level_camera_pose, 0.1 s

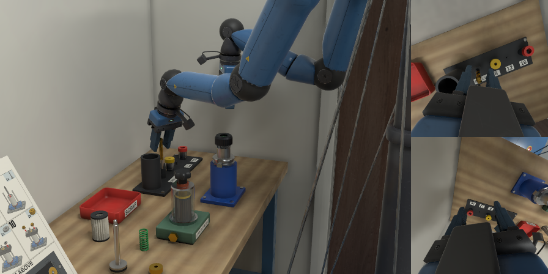R 67 420 1624, -5 100 2, 16 3 -99, 65. L -143 530 1527, -23 93 28, 78 0 62, 36. Camera 645, 0 31 95, 100 1 0
R517605656495600502516503401065 L464632632477593528578500562036

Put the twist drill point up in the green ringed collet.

L465632632477593528578500562000
